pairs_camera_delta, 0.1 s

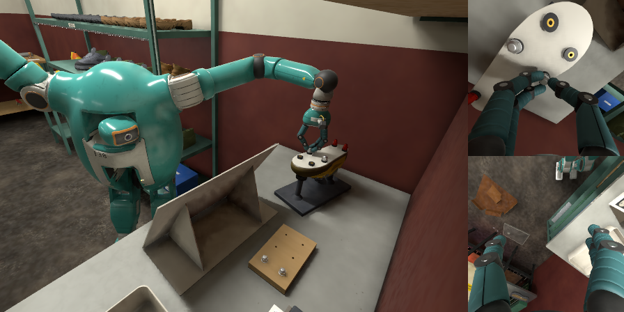R -677 -131 432, -4 86 51, 100 -1 8, 126, tips 0 -75 146, 12 74 147, -12 74 147. L 279 -34 861, -4 86 52, -99 -10 9, 4, tips 0 11 145, 12 -12 146, -12 -7 145. Base. Camera 600, 4 -86 -51

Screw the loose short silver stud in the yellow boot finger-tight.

R: position x=+1 y=+0 z=+0 | L: position x=+1 y=+1 z=+0 rotation rx=-0.7 ry=+8.0 rz=+5.1 grip=-4 thumb thumb_x=+0 thumb_y=-9 thumb_z=-3 index index_x=+0 index_y=+9 index_z=-3 middle middle_x=+0 middle_y=+0 middle_z=+0 | base forward=+0 left=+0 turn_left=+0.0
